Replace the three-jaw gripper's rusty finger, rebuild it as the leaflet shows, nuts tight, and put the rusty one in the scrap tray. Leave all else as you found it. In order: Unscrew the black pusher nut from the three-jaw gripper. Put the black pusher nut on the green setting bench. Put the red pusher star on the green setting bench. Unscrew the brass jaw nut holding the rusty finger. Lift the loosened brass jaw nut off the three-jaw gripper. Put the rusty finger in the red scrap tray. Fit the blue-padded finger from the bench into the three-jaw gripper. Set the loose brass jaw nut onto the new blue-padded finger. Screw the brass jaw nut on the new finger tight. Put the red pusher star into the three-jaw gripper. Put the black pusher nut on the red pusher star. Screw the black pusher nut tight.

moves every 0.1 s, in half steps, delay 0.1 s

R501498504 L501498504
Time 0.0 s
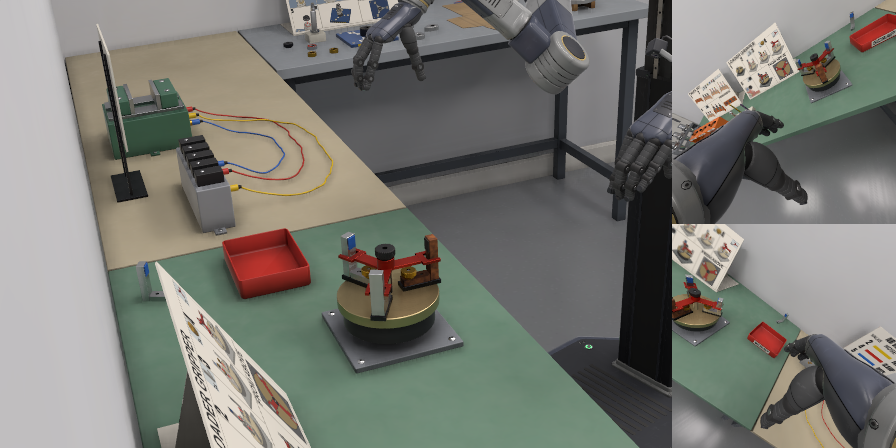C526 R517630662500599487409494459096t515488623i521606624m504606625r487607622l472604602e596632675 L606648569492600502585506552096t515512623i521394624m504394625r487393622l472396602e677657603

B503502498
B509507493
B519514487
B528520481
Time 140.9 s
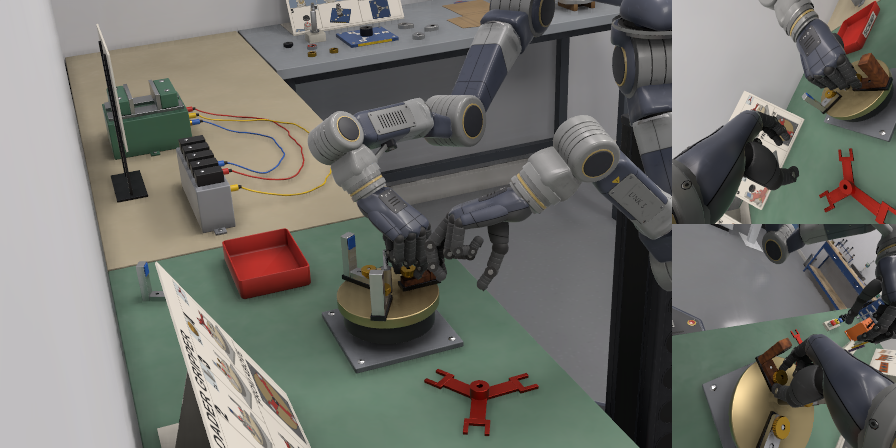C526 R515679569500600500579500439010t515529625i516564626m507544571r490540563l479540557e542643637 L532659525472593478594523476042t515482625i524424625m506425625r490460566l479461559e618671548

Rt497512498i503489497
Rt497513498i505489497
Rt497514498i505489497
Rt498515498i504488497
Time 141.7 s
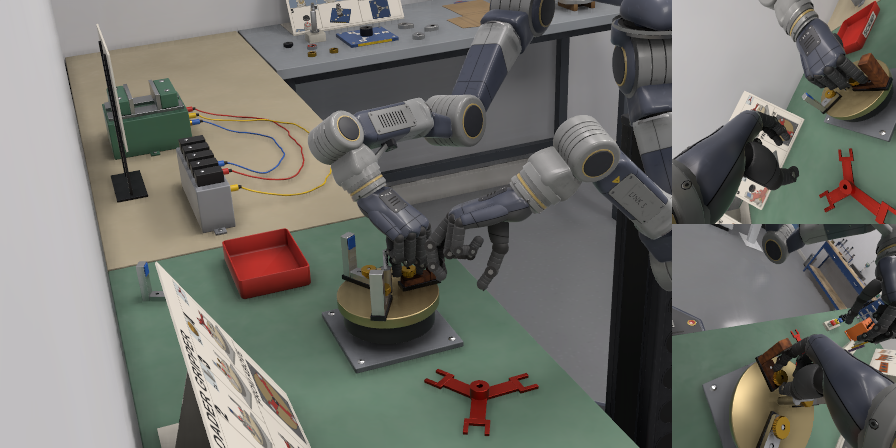C526 R515679569500600500579500439002t503534625i527558626m507544571r490540563l479540557e542643637 L532659525472593478594523476042t515482625i524424625m506425625r490460566l479461559e618671548

Rt496499499i504503500
Rt499497500i501504500
Rt505494500i495507500
Rt511492500i489508500
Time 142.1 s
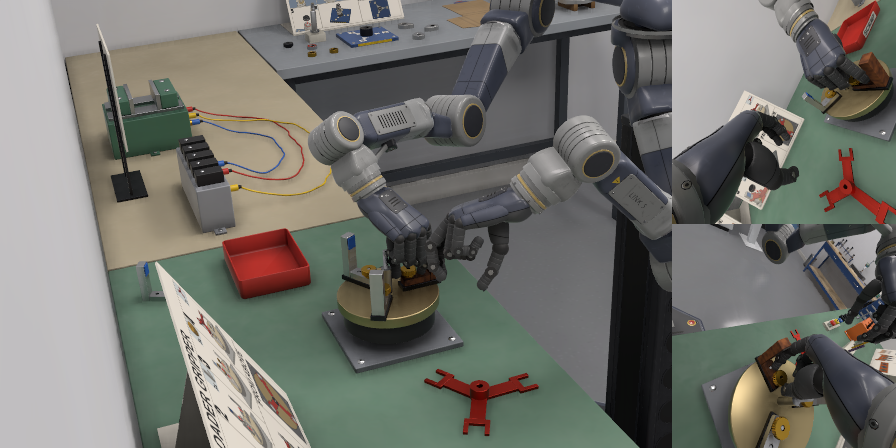C526 R515679569500600500579500439003t499534625i530560625m507544571r490540563l479540557e542643637 L532659525472594478594523476042t515482625i524424625m506425625r490460566l479461559e618671548

Rt514493500i487506500
Rt510498500i490501500
Rt506505499i496495499
Rt503511498i500489498
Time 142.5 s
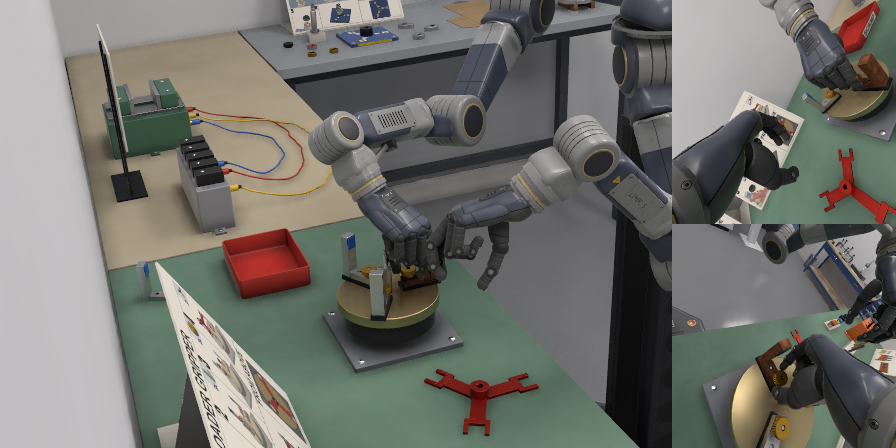C526 R515679569500600500579500439014t514526625i516568626m507544571r490540563l479540557e542643637 L532659525472593478594523476042t515482625i524424625m506425625r490460566l479461559e618671548

Rt502513498i501488498
Rt499512498i502489498
Rt498512498
Rt497512498i503489497
Rt497513498i504489497
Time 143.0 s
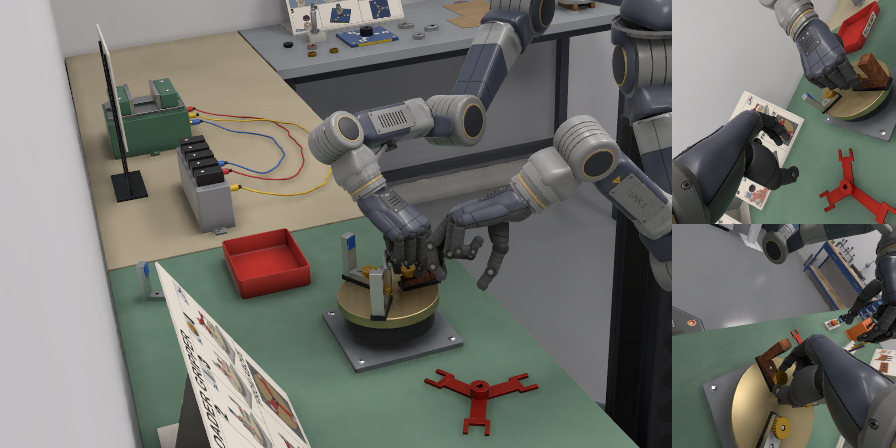C526 R515679569500600500579500439009t513529626i517563626m507544571r490540563l479540557e542643637 L532659525472593478594523476042t515482625i524424625m506425625r490460566l479461559e618671548

Rt497514497i505489496
Rt498515498i504488497
Rt499515498i503488497
Ri501488497
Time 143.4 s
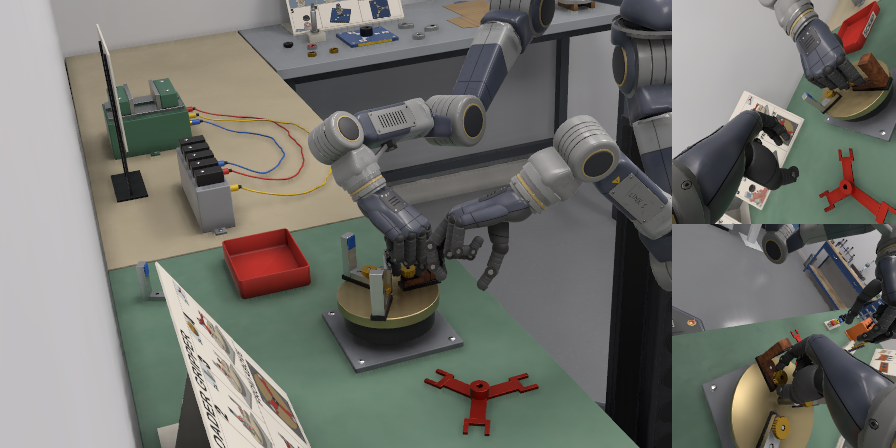C526 R515679569500600500579500439006t506531625i523561625m507544571r490540563l479540557e542643637 L532659525472593478594523476042t515482625i524424625m506425625r490460566l479461559e618671548

Rt502514498
Rt503508499i500493498
Rt499502500i502499500
Rt496498499i504503500
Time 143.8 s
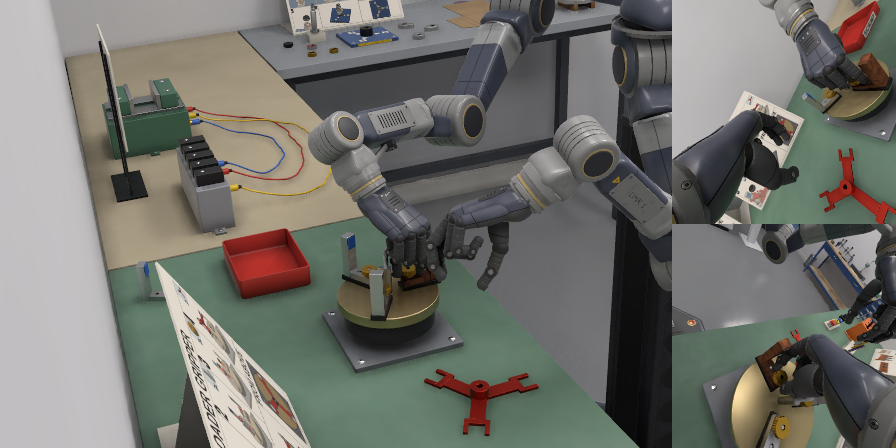C526 R515679569500600500579500439001t502535625i528558625m507544571r490540563l479540557e542643637 L532659525472593478594523476042t515482625i524424625m506425625r490460566l479461559e618671548

Rt498497500i502504500
Rt503494500i497507500
Rt510492500i490508500
Rt514493500i487507500
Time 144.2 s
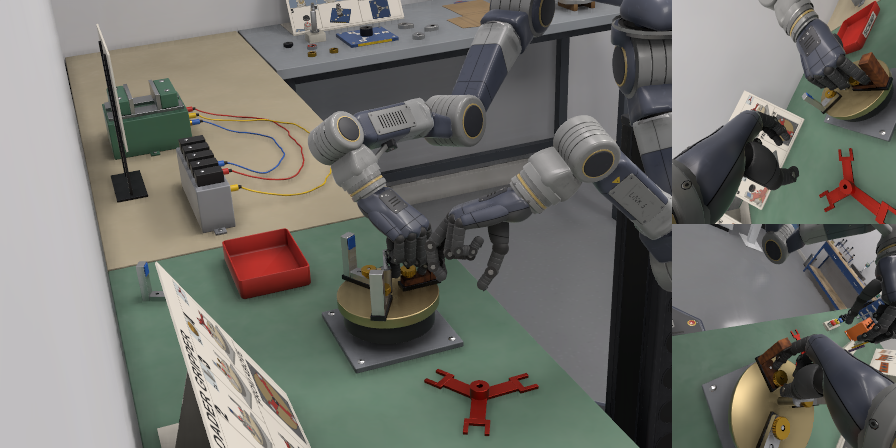C526 R515679569500600500579500439008t502531625i528563625m507544571r490540563l479540557e542643637 L532659525472593478594523476042t515482625i524424625m506425625r490460566l479461559e618671548

Rt499501500i501499500
Rt501500500i499500500m500500502r500500501l500500501
Rt505498499i496501500m499500503r500500502l500499503
Rr500500502
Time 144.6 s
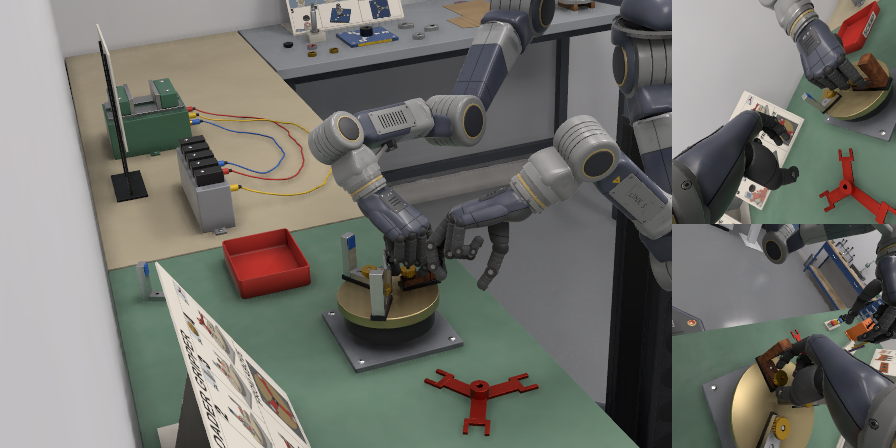C526 R515679569500600500579500439012t506528626i523566626m507544571r490540564l479540557e542643637 L532659525472593478594523476042t515482625i524424625m506425625r490460566l479461559e618671548

Rr500500502
Rt502507500i498496500
Rt501506500
Rt500506500i499495500
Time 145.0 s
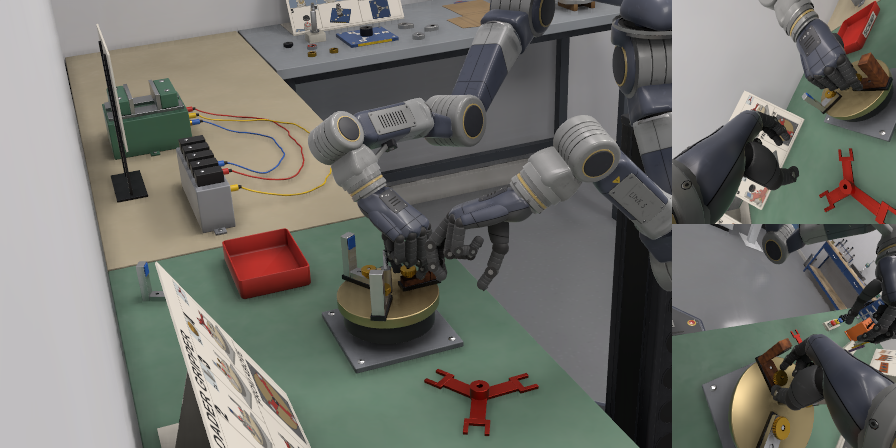C526 R515679569500600500579500439015t515526625i516568626m506544574r490540566l479539559e542643637 L532659525472593478594523476042t515482625i524424625m506425625r490460566l479461559e618671548

Rt500500499i500494500
Rt500504499i500497499
Rt501509498i501493498m500500499r500500498l500500499
Rt501513497i501492497m500500497r500500497l500500497
Rl501500497
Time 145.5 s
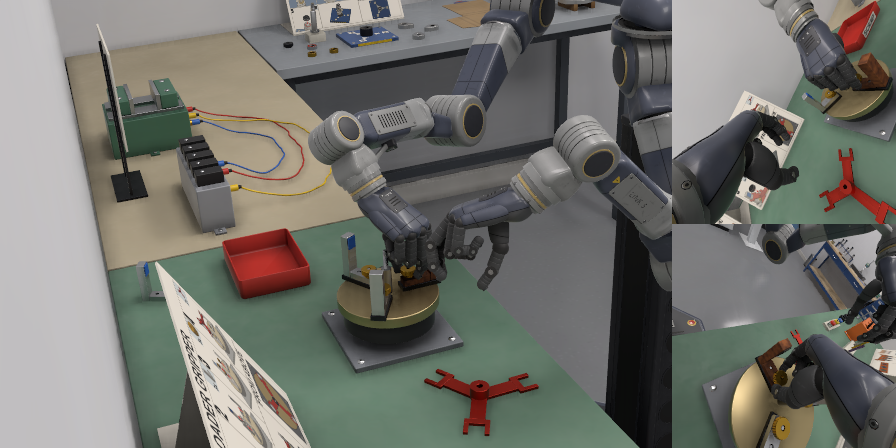C526 R515679569500600500579500439011t515528625i515564626m506544574r490540566l479539559e542643637 L532659525472593478594523476042t515482625i524424625m506425625r490460566l479461559e618671548

Rm500500497r500500497
Rt500510497m500500497r500500497l501501498
Rm500500497l500500498
Rm500500497r500500497l500500498
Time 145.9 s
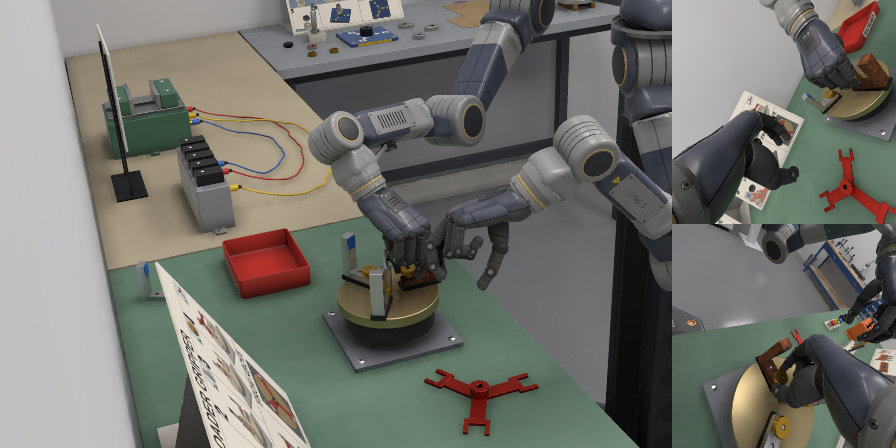C526 R515679569500600500579500439009t515530625i515564625m506544571r490540562l479539556e542643637 L532659525472593478594523476042t515482625i524424625m506425625r490460566l479461559e618671548

Rm500500497l500500498
Rm500500497r500501497l500501498
hold
Rm500500497r500501498l500501498
hold
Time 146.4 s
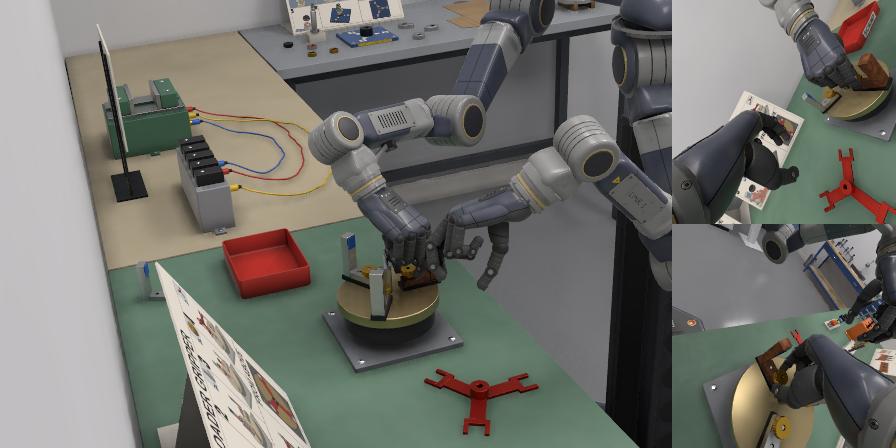C526 R515679569500600500579500439010t515529624i515564625m506544566r490541558l479541553e542643637 L532659525472593478594523476042t515482625i524424625m506425625r490460566l479461559e618671548

hold
Rm500501499r499501499l500501499
hold
hold
Rr500501499
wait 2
Rt501505499i501495499m500500501r500499501l500500501
Rt500496500i500504500m500500502r500499502
Rt500495500i500505500m500500503r500499503l500499502
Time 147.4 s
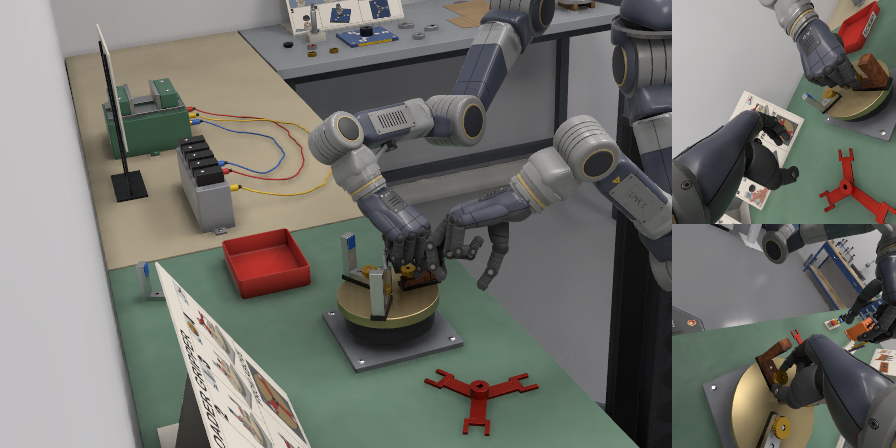C526 R515679569500600500579500439010t515529624i515564625m506545563r490542556l478542551e542643637 L532659525472593478594523476042t515482625i524424625m506425625r490460566l479461559e618671548

Rl501499502
Rm500500502r500500502l501499502
Rm500500502r500500502
Rt500501500i500499500l500500501
Rt500505499i500495499m500500502l500500501
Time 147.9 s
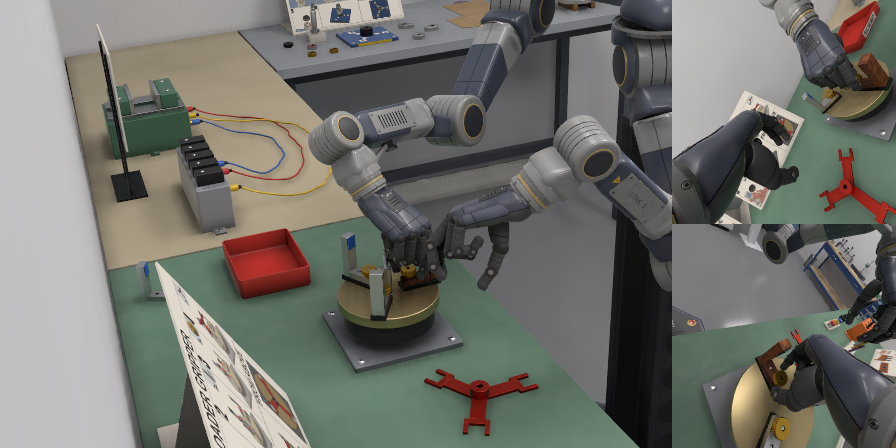C526 R515679569500600500579500439017t515524624i515569625m506545566r490541559l478541554e542643637 L532659525472593478594523476042t515482625i524424625m506425625r490460566l479461559e618671548

Rt501510499i501490499r500500501
Rt501513498i502487498
Rt498511498i502489498m500500501r500500501l500500501
hold
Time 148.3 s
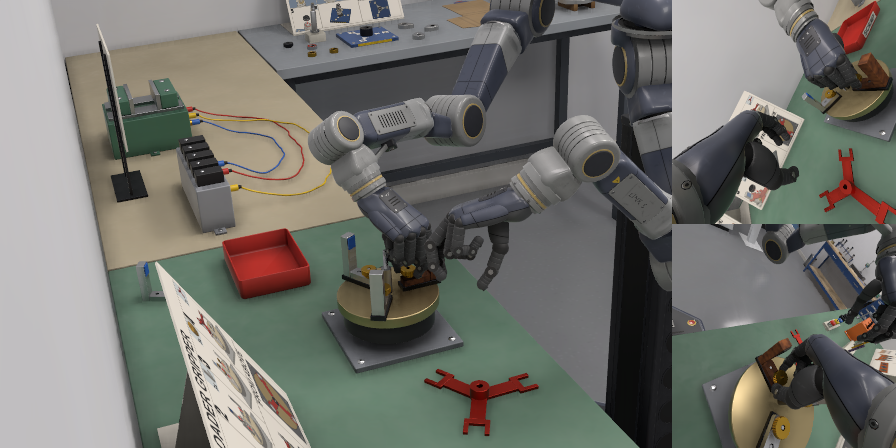C526 R515679569500600500579500439011t516529624i516564625m507545568r490541561l478541555e542643637 L532659525472593478594523476042t515482625i524424625m506425625r490460566l479461559e618671548

Rt497511498i503489497
Rt497512498i504489497
Rt496513498i504489497r500500501
Rt497514498i504488497
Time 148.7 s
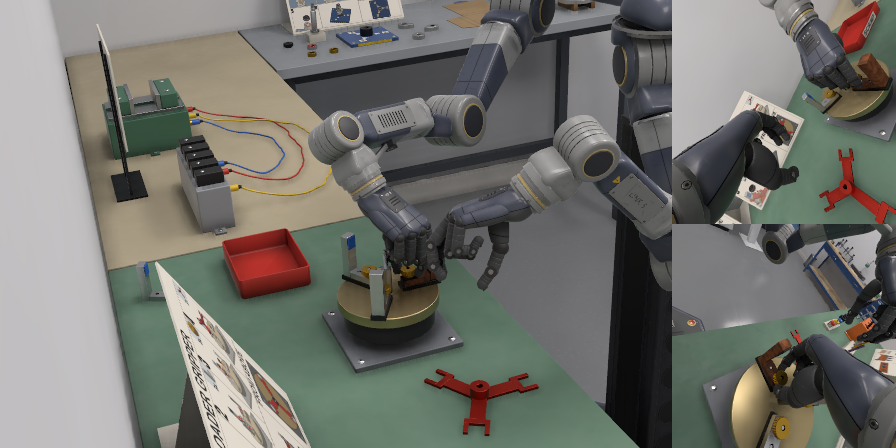C526 R515679569500600500579500439009t511530625i520562626m507545569r490541562l478541556e542643637 L532659525472593478594523476042t515482625i524424625m506425625r490460566l479461559e618671548

Rt498514498i503488497
Rt500514498i502488497m500500501
Rt501514498i499488497
Rt497502500i502499500
